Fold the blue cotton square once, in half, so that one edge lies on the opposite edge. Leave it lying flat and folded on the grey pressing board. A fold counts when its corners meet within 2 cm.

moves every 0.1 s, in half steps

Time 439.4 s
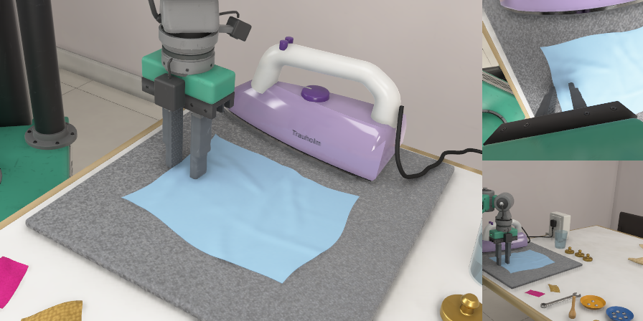C534 R488615412500600500582500443030e411556434

hold
R500506500500500500490
R500506500500500500490
R500506500501500502490
hold
R500504500
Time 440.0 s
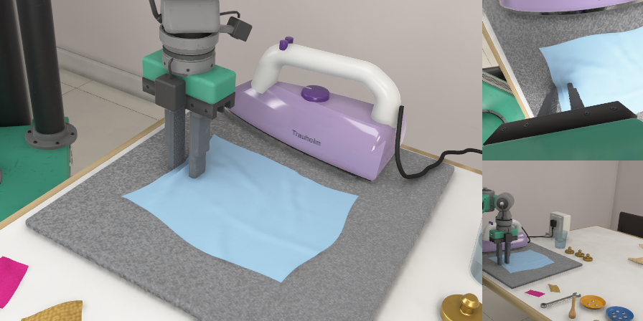C534 R488615412500600500582500443021e411556434

R498504501500500500490
R498506501500500500490
R497506499500498500490
R497506499501498502492
R498506501501500502495
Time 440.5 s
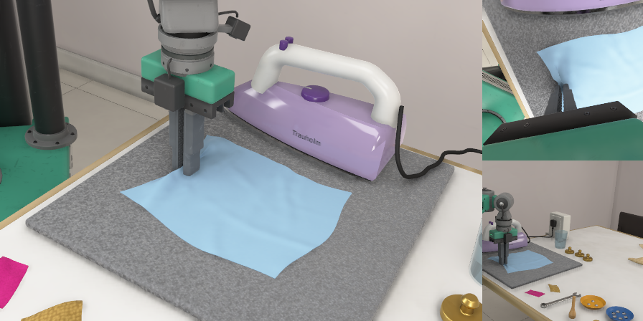C534 R488615412500600500583500444003e411556434

R498504501
R498506501501500502495
hold
hold
R500504500
hold
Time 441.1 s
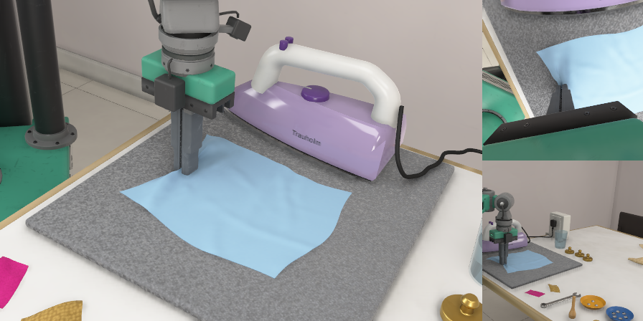C534 R488615412500600500582500443002e411556434

hold
R500492500
R502484499
R509474495
R514472489
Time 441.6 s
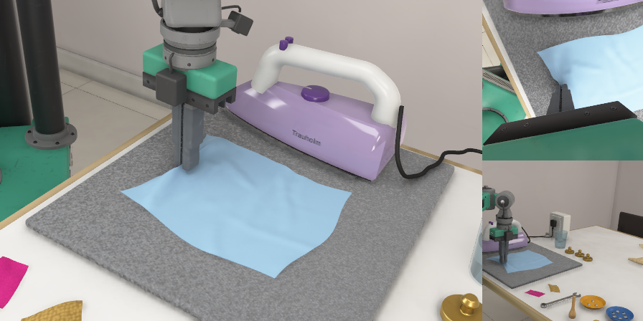C534 R489612412499600501582501443002e411553434

R525472483
R528476481e514480496
R519486486499500498500e507488496
R507492493
R502498499
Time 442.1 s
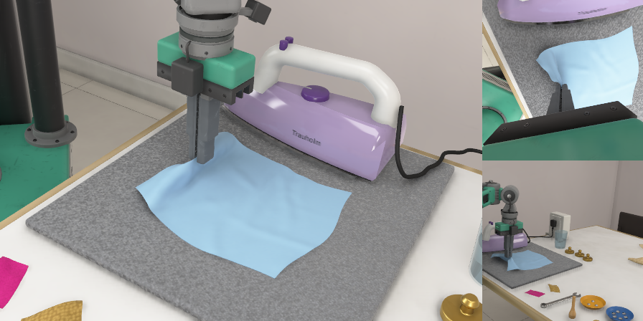C534 R493608408500600500582501443002e415548433

hold
hold
hold
R518494487
R538490474
R559490462
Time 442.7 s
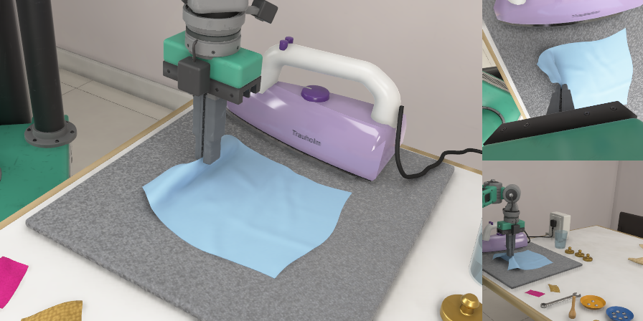C534 R497607406499600501582501443002e418547432

R567492457
R575494450
R575500450
R570506453498500497500
R563512457
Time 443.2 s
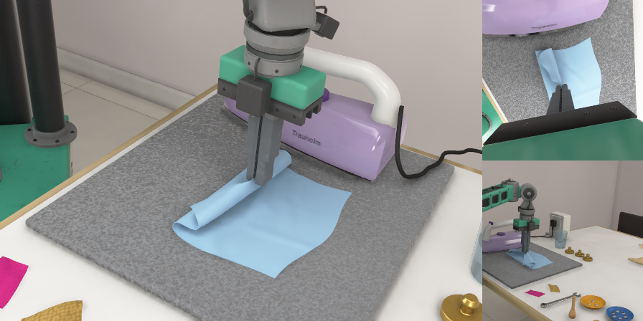C534 R513606395499600501582501443002e434546427

R552518466
R542522472
R529524482
R519522489
R507514496
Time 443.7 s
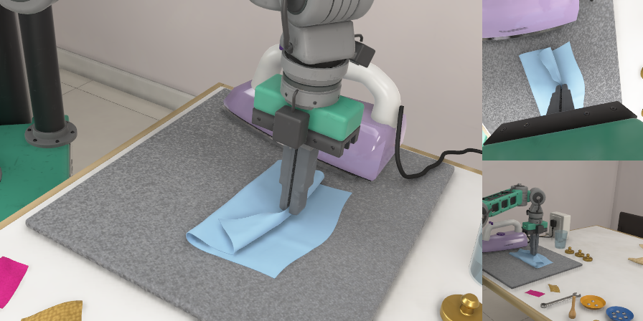C534 R522612389500600500582500443002e442552423

hold
hold
R500500500
hold
hold
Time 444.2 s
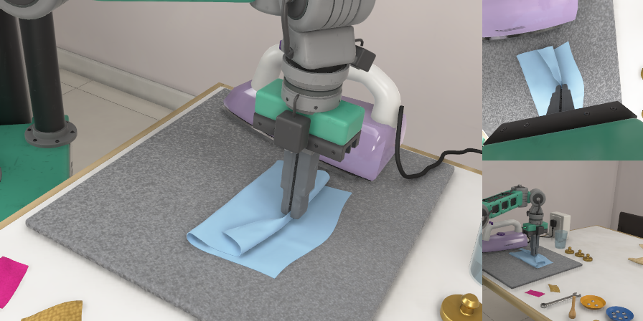C534 R523612388500600500582500443002e443553423

hold
hold
hold
R500500500500500500538
hold
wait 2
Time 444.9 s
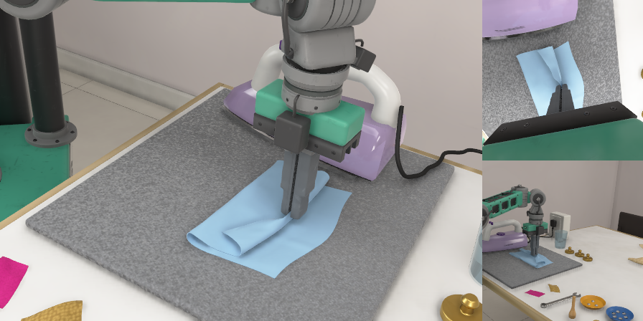C534 R523612388500600500582500443002e443553423

hold
hold
hold
hold
hold
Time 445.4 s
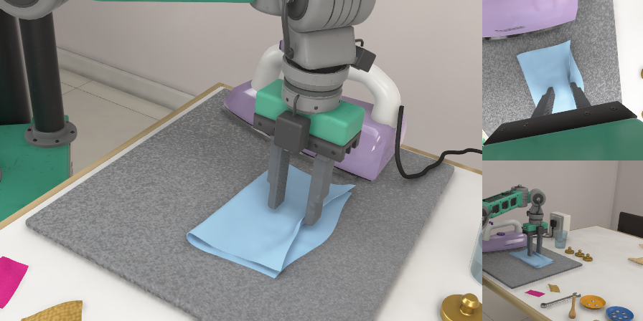C534 R523612388500600500582500443040e443553423

hold
R500492500
R498476501
R491454501
R478430502
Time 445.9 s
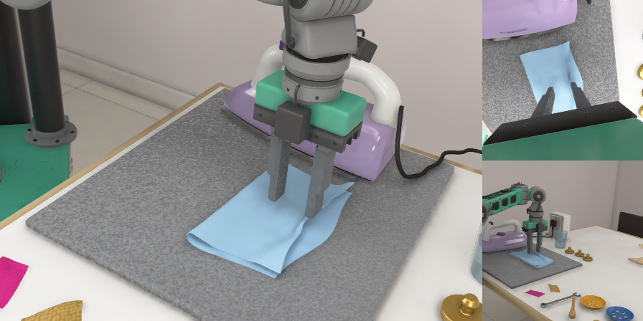C534 R522608389500600500582500443040e442549423

R464418503
R449416505
R438424505
R427432507
R425444508e404448507
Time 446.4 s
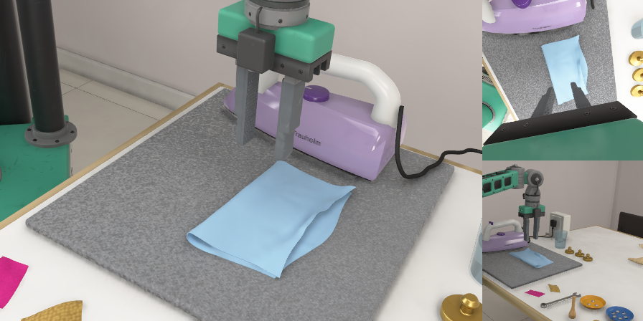C534 R510589390501600500583499443040e427530425

R431456509e410464506
R439468507e432478504
R465476505e466492502
Re495500499
R502500499
